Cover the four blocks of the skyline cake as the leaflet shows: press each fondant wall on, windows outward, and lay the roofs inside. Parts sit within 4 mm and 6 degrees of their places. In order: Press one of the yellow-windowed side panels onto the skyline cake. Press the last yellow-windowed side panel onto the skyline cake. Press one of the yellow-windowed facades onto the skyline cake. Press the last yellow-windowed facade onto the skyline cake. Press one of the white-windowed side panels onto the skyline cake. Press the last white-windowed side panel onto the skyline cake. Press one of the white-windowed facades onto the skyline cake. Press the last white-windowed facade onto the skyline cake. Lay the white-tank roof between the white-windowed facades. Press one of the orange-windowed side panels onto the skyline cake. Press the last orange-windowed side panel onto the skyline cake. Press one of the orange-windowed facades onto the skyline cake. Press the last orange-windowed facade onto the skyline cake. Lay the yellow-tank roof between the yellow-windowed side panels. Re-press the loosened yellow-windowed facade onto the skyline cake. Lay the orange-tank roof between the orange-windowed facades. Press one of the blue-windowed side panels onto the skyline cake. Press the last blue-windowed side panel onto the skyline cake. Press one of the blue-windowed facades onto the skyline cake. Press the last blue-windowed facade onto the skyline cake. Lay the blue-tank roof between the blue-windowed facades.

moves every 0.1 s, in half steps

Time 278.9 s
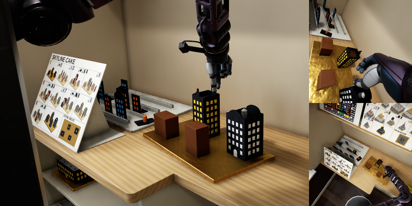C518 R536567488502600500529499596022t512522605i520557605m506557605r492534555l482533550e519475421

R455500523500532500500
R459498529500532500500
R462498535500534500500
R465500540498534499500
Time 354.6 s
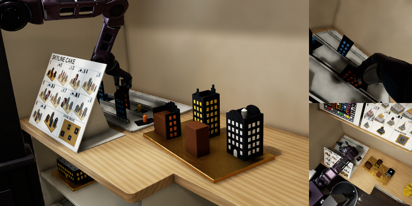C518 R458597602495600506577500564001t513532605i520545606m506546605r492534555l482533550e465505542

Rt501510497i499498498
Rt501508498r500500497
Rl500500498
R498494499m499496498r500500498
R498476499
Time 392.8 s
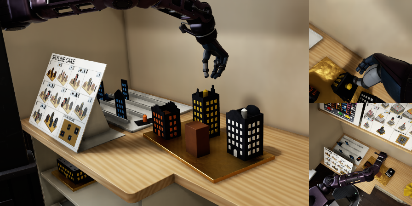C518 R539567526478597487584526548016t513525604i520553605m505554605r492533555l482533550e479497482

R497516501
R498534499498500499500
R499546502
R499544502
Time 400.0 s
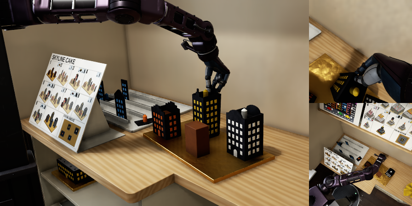C518 R540580526478597486584526548001t512530605i520542606m505545605r491535550l482534545e480506485

R497494501498500499500
R498490499
hold
R496496500
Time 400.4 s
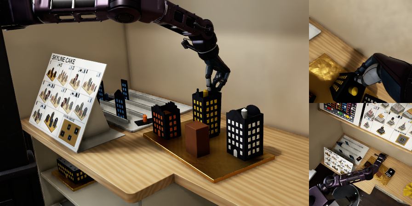C518 R540579526478597485584526548001t512530605i520542606m505545606r491535550l482534545e480505485

R497502503
R497504503
R497504501
R496502500
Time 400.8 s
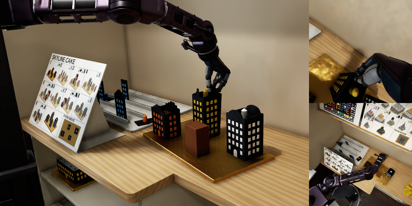C518 R540580526478597485584526548001t512530605i520542606m505545606r491535550l482534545e480506486

hold
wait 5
R497496501498500499500
R497494501496500498500
R497492501
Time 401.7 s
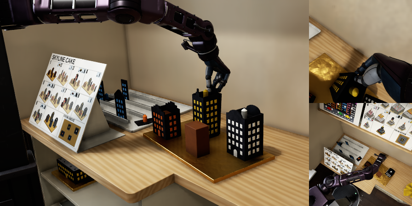C518 R541580526479596484584526548001t512530605i520542606m505545606r491535550l482534545e480506486

R495492502
R495496502
R496502500
R497504501
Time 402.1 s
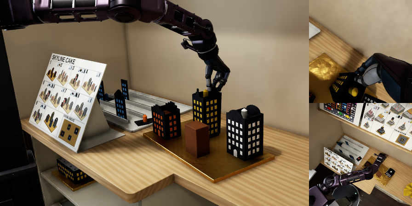C518 R540579526479596484584526548001t512530605i520543606m505545606r491535550l482534545e480505486

R497504501
R496502500
hold
hold
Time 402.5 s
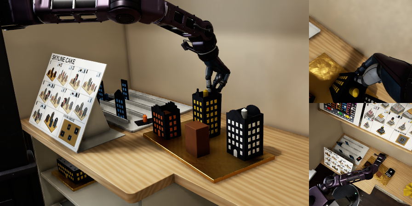C518 R540580526479596484584526548001t512530605i520543606m505545606r491535550l482534545e480506486

hold
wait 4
R497496501
R497494501498500499500
R497492501
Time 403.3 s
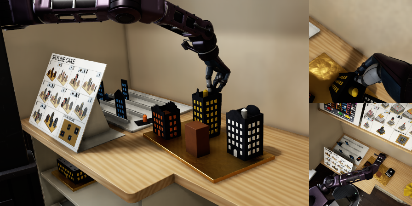C518 R541580526479596483584526548001t512530605i520543606m505545606r491535550l482534545e480506486

R495492502
R495498502
R495502502
R496506500
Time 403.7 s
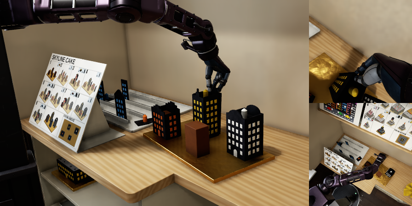C518 R541580526479596483584526548001t512530605i520543606m505545606r491535550l482534545e480506487

R496504500
hold
hold
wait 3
R497496503499500497500
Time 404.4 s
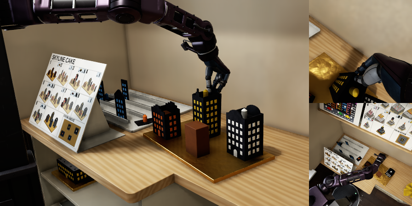C518 R540580526479596483584526547001t512530605i520543606m505545606r491535550l482534545e480506487

R497494503497500497500
R497492503
hold
R496496500
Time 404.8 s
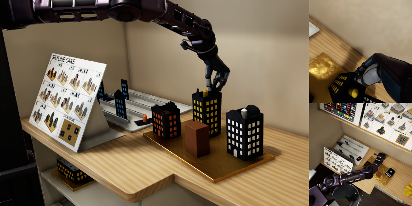C518 R541580527481596482584526547001t512530605i520543606m505545606r491535550l482534545e480505487

R496502498
R496504498
R496504500
hold
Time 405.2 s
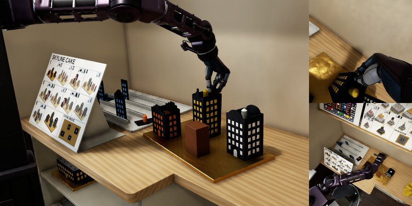C518 R541580526481596482584526547001t512530605i520543606m505545606r491535550l482534545e480505487

hold
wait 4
R496496500
R496494500498500499500
R497492501
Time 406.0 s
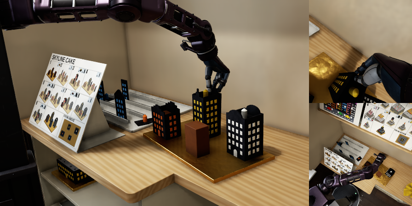C518 R541580526481596482584526547001t512530605i520543606m505545606r491535550l482534545e480505487

hold
hold
R496502500
hold
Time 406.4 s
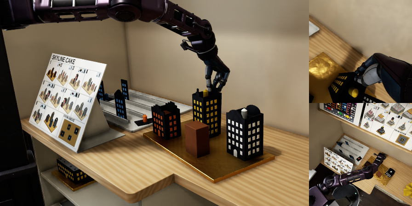C518 R541580527481596481584526547001t512530605i520543606m505545606r491535550l482534545e480505487

R497502501
R497500501
hold
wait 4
R496496500
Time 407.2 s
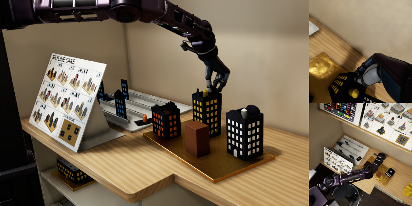C518 R541580527481596481584526547001t512530605i520543606m505545606r491535550l482534545e480505487

R497492501498500499500
R497490501
hold
R496498500
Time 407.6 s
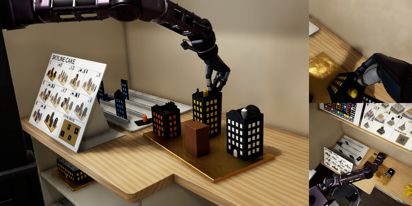C518 R541579527481596481584526547001t512530605i520543606m505545606r491535550l482534545e480505488

R496502500
R497504501
R497504501
hold
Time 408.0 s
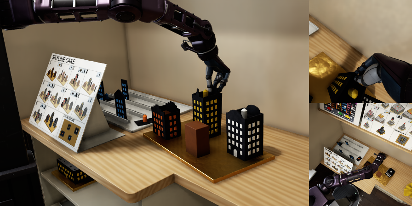C518 R541580527481596481584526547001t512530605i520543606m505545606r491535550l482534545e480505488

hold
hold
R496498500
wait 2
R496496500
R496492500
R497492503
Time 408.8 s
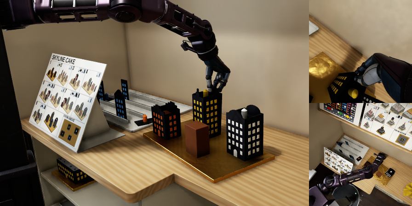C518 R541580527481596481584526547001t512530604i520543606m505545606r491535550l482534545e480505488

R497492501
R497496501
R496502500
hold
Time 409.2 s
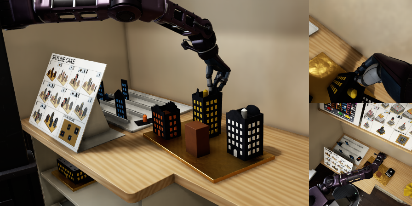C518 R541580527481596481584526547001t512530604i520543606m505545606r491535550l482534545e480505488

R495504502
hold
R496500500
hold
hold
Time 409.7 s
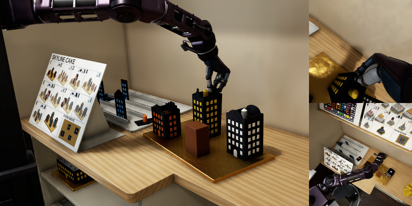C518 R541580527481596481584526547001t512530604i520543606m505545606r491535550l482534545e480505488

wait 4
R497494503497502501500
R500490504497504503500
R504488506494506504500
R508488508493508506500
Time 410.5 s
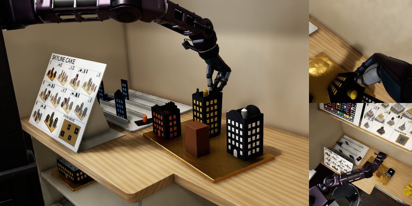C518 R542579527479596479585528544001t512530604i520543606m505545606r491535550l482534545e480506490

R511492509492510508500
R510492511493510510500
R505494509495506507500
R498494505
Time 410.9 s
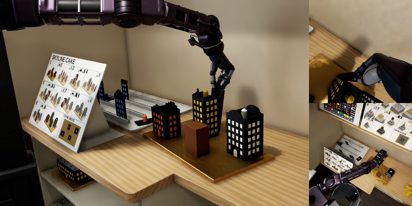C518 R544578529473593477586535538001t512530604i520543606m505545606r491535550l482534545e480510500

hold
Ri499498498
hold
hold
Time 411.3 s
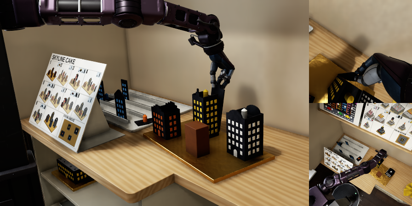C518 R544578529472593476586535538001t512530604i519542606m505545606r491535550l482534545e480510500

Rt502507498i500500499
R494498499
hold
R494498499
hold
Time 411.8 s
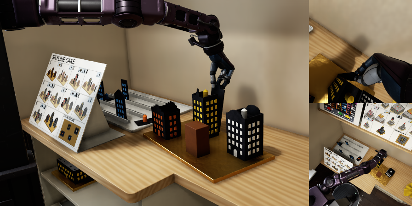C518 R544578529472593476586535538001t512530605i519542606m505545606r491535550l482534545e480510500

hold
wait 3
R490496498496504498500
R485494495493510495500
R482494492
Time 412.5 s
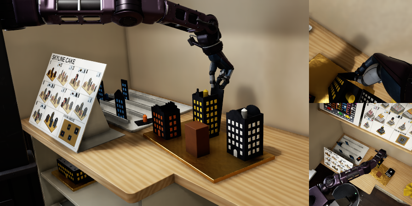C518 R543578529473593475587535535001t512530605i519543606m505545606r491535550l482534545e480508499

R480496491
R482498492
R485502495
R488506497
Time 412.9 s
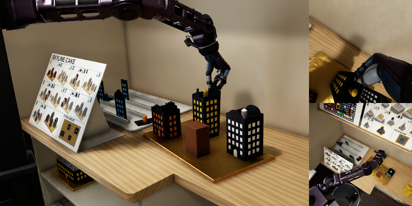C518 R541578527474593475588534533001t512530605i519543606m505545606r491535550l482534545e480504495

R492508499
R494508499
R496506500
R496504500
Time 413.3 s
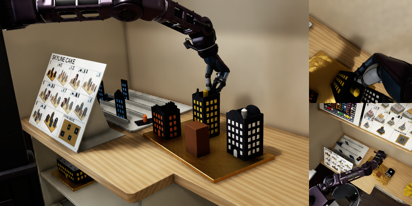C518 R540580527473593475588534533001t512530605i519543606m505545606r491535550l482534545e480505494

hold
hold
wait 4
R494498499498500499500
R491498500e501494507
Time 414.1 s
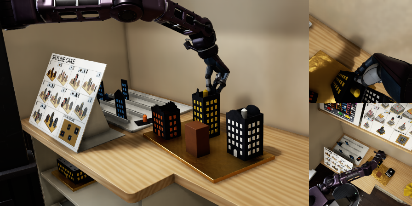C518 R540580527474593475588534533001t512530605i519543606m505545606r491535550l482534545e480505495

R489498500498500499500
R489498500
R490498498
hold
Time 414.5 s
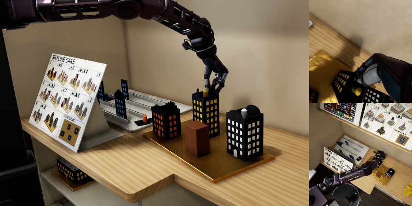C518 R539580527474593474588534533002t513530605i519543606m505546606r491535550l482534545e480503494

R491498496t500507498i500499499
hold
R490498498
hold
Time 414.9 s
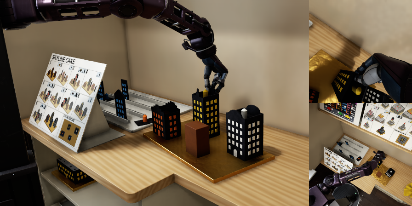C518 R539580527474593474588534533002t512531604i520544606m505547606r491535550l482534545e480503494

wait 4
Rt500503499i500499500m500498499
Rt500499500i500501500m500499500
Rt500498500i500502501m500502500
Rt500497500i500503501m500503500
hold
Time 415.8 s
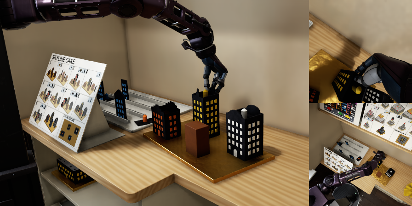C518 R539580527474593474588534533006t512530604i520547607m505549606r491535550l482534545e480503494

Rt500501500i499500500
Rt500499500i499504500m500502500
R497500501i499504500
R499500502t500497500i499507498m500504499r500500502l500500501
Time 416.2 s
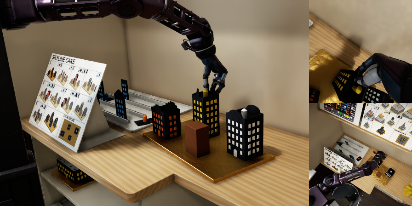C518 R539580526474593474588534533009t512528604i519549607m505552606r491535550l482534545e480503494

R499498502i499504496m500501499
R499498502i501504498
Ri501501500m500499500r500500502l500500501
Rl500500501
Ri501498500l500500501
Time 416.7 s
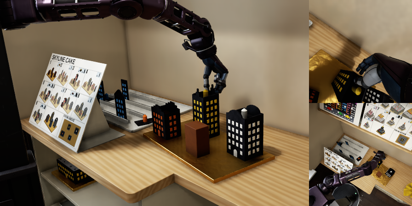C518 R539580527474593474588534533014t512526604i519554606m505553605r491535552l482534547e480504494

Rr500500502l500500501
Rl500500501
hold
Rr500499501
R498496499l501500501
hold
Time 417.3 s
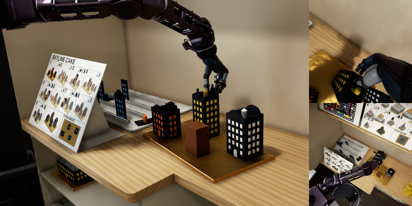C518 R540580526474593474588534533013t512526604i520552605m505553605r491534555l482534549e480504494

hold
Rl500499500
hold
Rl500499500
Rl500500501
hold
Rl501500501
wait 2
R495474502
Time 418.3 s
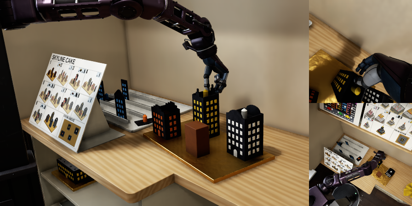C518 R540580526474593474588534533013t512526604i520552605m505553605r491534555l482533550e480504494

R495450502t501494500i500506500m500506500
R497430503t501490500i500510500m500510500
R492430503t500491500
R474450508502502496500
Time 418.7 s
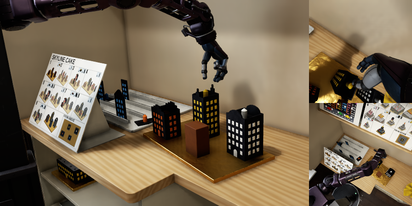C518 R539568527474593474588534533031t513518604i520561605m505562605r491534555l482533550e480497492

R449474517504502495500
R421490526507502494500t500499500
R400494534510502493500
R386496541510502491500
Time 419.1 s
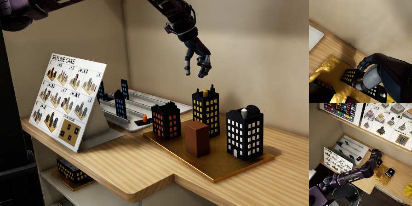C518 R524566532479595479590528533033t512516604i520562605m505562605r491534555l482533550e478485487

R380498548512504492500
R383502551512504492500
R386504555512504492500
R389502558510504491500
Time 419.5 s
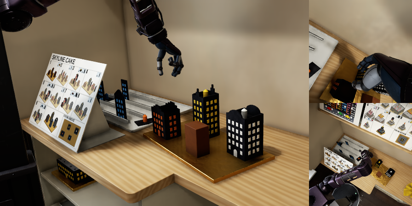C518 R503566542484598486592519533033t512516604i520562605m505562605r491534555l482533550e474474490

R394500562510504491500
R400498563510504491500
R408500560510502491500
R422500553510502493500
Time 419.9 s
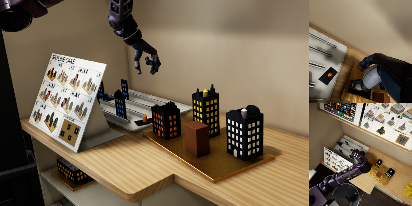C518 R485566554490599493594512532033t512516604i520562605m505562605r491534555l482533550e475476496

R436500546509502495500
R459500528
hold
hold
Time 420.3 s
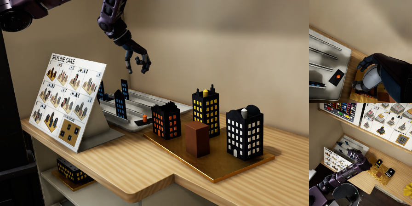C518 R478566559492600496594509532033t512516604i520562605m505562605r491534555l482533550e476479500

hold
hold
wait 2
R499500502
hold
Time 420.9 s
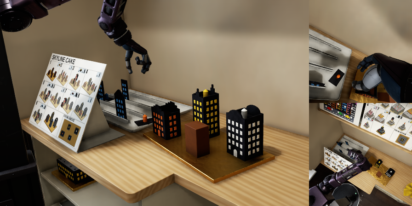C518 R478566559492600496594509532033t512516604i520562605m505562605r491534555l482533550e476479500

hold
hold
B501497501
B503489505
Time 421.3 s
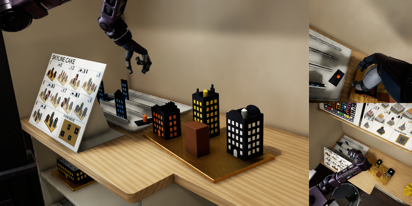C518 R478566559492600496594509532033t512516604i520562605m505562605r491534555l482533550e476479501

B504482508
R502504505 B504483507
hold
hold
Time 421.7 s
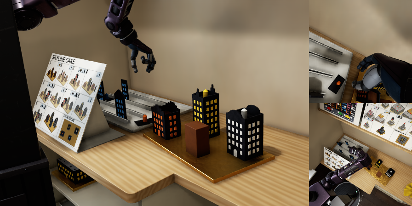C518 R483568566491599495594510533033t512516604i520562605m505562605r491534555l482533550e480479507

hold
R492494494501500498500
hold
hold
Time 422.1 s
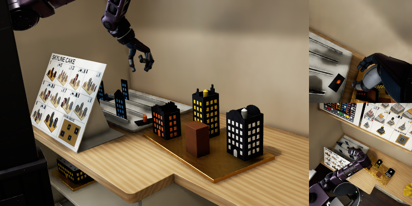C518 R481566564492600496594509533033t512516604i520562605m505562605r491534555l482533550e480479506

hold
hold
hold
hold
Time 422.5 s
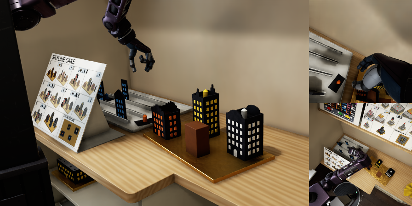C518 R481566565492600496594509533033t512516604i520562605m505562605r491534555l482533550e480479506

hold
R497526501
R496552498
R496582498
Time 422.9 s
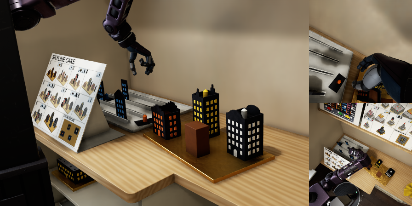C518 R481571564492600496594509533033t512516604i520562605m505562605r491534555l482533550e480481508

R499598497
R498608499
R498608499
R498602499
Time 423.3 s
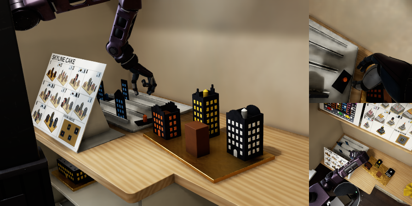C518 R481591564492600496594509533033t512516604i520562605m505562605r491534555l482533550e481492519

R498592499
R498576499
R496562498
R496548498
